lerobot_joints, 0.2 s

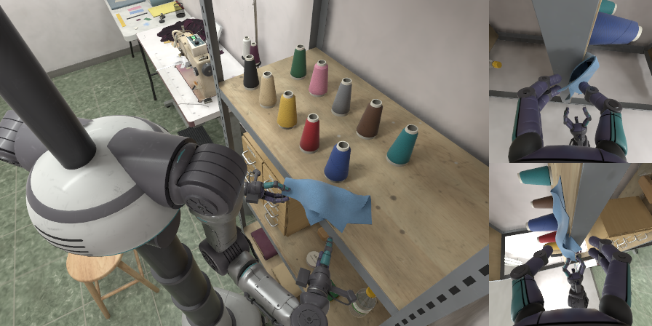R joints 1 -9 -61 111 -95 -115 99, 75 -380 15, 97 -8 -22, -22 2 -97, 40, tips 0 -26 96, 8 26 97, -8 26 97. L joints 19 -14 109 61 -46 -15 58, 211 -262 -12, 16 -99 -4, 1 -4 100, 19, tips 0 15 96, 8 -16 96, -8 -15 97. Torso joints 717. Camera -204 -333 613, 59 25 -77, 30 -95 -8
{"right_j1.pos": 1.3, "right_j2.pos": -8.5, "right_j3.pos": -61.2, "right_j4.pos": 111.3, "right_j5.pos": -95.3, "right_j6.pos": -115.1, "right_j7.pos": 98.9, "right_grip.pos": 49, "right_thumb_x.pos": 0.0, "right_thumb_y.pos": -26.1, "right_thumb_z.pos": 95.9, "right_index_x.pos": 7.6, "right_index_y.pos": 25.5, "right_index_z.pos": 96.9, "right_middle_x.pos": -7.6, "right_middle_y.pos": 25.6, "right_middle_z.pos": 96.7, "left_j1.pos": 18.6, "left_j2.pos": -13.7, "left_j3.pos": 109.2, "left_j4.pos": 60.9, "left_j5.pos": -45.6, "left_j6.pos": -14.7, "left_j7.pos": 57.8, "left_grip.pos": 23, "left_thumb_x.pos": 0.0, "left_thumb_y.pos": 15.2, "left_thumb_z.pos": 95.8, "left_index_x.pos": 7.6, "left_index_y.pos": -15.6, "left_index_z.pos": 96.4, "left_middle_x.pos": -7.6, "left_middle_y.pos": -15.0, "left_middle_z.pos": 96.7, "t1.pos": 717.0}

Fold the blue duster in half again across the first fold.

{"right_j1.pos": 1.3, "right_j2.pos": -8.5, "right_j3.pos": -61.2, "right_j4.pos": 111.3, "right_j5.pos": -95.3, "right_j6.pos": -115.1, "right_j7.pos": 98.9, "right_grip.pos": 49, "right_thumb_x.pos": 0.0, "right_thumb_y.pos": -26.4, "right_thumb_z.pos": 95.8, "right_index_x.pos": 7.6, "right_index_y.pos": 25.7, "right_index_z.pos": 97.1, "right_middle_x.pos": -7.6, "right_middle_y.pos": 25.8, "right_middle_z.pos": 96.7, "left_j1.pos": 18.6, "left_j2.pos": -13.7, "left_j3.pos": 109.2, "left_j4.pos": 60.9, "left_j5.pos": -45.6, "left_j6.pos": -14.7, "left_j7.pos": 57.7, "left_grip.pos": 14, "left_thumb_x.pos": 0.0, "left_thumb_y.pos": 11.2, "left_thumb_z.pos": 95.8, "left_index_x.pos": 7.6, "left_index_y.pos": -11.6, "left_index_z.pos": 96.4, "left_middle_x.pos": -7.6, "left_middle_y.pos": -10.0, "left_middle_z.pos": 96.7, "t1.pos": 717.0}
